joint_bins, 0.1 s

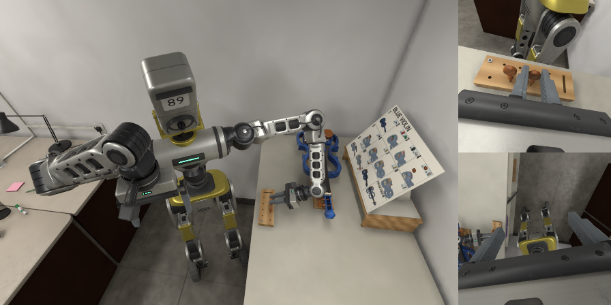R joints 130 19 -87 74 -55 114 -116, 397 -73 495, 0 0 -100, 0 -100 0, 110. L joints 56 94 -107 105 141 -74 -138, 148 319 63, -37 -80 -47, -91 42 0, 20. Torso joints 485. Base. Camera 732 42 931, -74 13 -66, 25 96 -9

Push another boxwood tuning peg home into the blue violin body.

128 128 128 128 128 128 128 255 129 131 130 131 127 126 131 0 128 128 128 128
